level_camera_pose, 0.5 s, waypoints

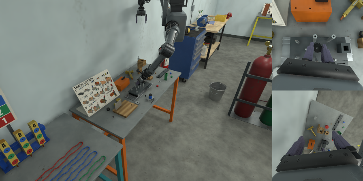R 53 485 2078, 0 100 0, 100 0 -5, 94. L 11 970 1538, -43 81 40, 69 0 73, 28. Base. Camera 1079, -1 57 82, 100 1 0
R513621770500600500600500495094 L503742634457581540569500573028 B500500500

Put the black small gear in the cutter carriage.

L503746634457581540569500573000
